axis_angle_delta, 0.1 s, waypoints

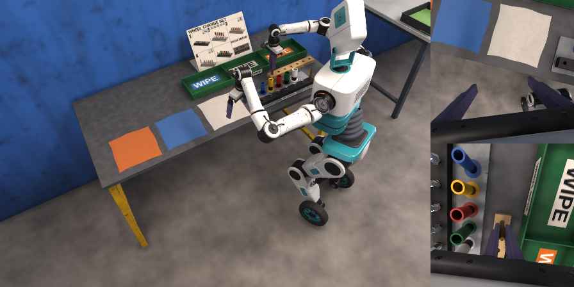R 543 -123 902, 0 0 -100, 93 -38 0, 13. L 414 410 1019, 21 0 -98, 0 -100 0, 128. Base. Camera -424 1416 2264, 47 -46 -76, -76 -64 -8

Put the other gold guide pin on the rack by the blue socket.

right position: -0.1 0.0 2.0; rotation: 0.30 -0.25 0.92 0.4; gripper: 0.0
left position: 0.0 0.0 0.0; rotation: -0.27 0.94 0.21 0.5
base: 0.0 0.0 0.0
